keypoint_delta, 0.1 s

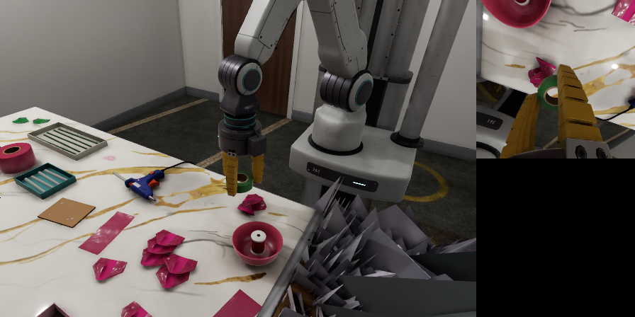R 4 403 546, 0 100 0, -99 0 -15, 58. Camera 466, 0 53 85, 100 0 0

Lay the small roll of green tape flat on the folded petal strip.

R526505492484499499519500504
